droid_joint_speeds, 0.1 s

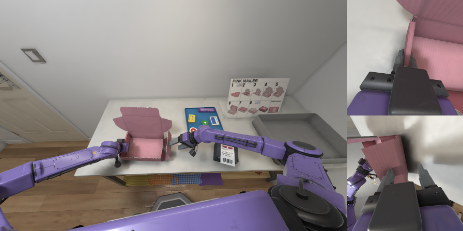R joints 47 59 102 116 -85 -42 65, 422 -75 79, 14 70 -70, -14 -69 -71, 66. L joints 75 61 67 113 -134 -52 82, 499 234 24, 51 -9 -86, -21 -98 -2, 14. Torso joints 817. Base. Head -9 50. Camera 124 -12 728, 63 -10 -77, -16 -99 0

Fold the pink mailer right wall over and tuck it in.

[0.00, -0.02, 0.00, -0.01, -0.02, 0.00, 0.02, 0.30, 0.00, 0.00, 0.00, 0.00, 0.00, 0.00, 0.00, 0.91, 0.000, 0.000, 0.000, 0.00, 0.00, 0.00]
